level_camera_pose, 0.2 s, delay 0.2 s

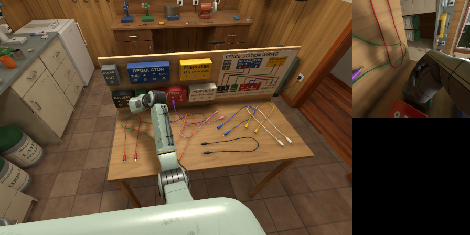R -192 632 654, 3 65 76, -98 18 -11, 0, tips 22 48 129, 25 64 131, 8 52 89, -14 49 80. Base. Head 83 48. Camera 742, 0 74 67, 100 0 0
R452658413503565576402518489000t500500500i500500500m500500500r500500500 B500500500 E500500

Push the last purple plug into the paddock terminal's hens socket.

R452658411503565576402518489005t500489501i499511499m500500501
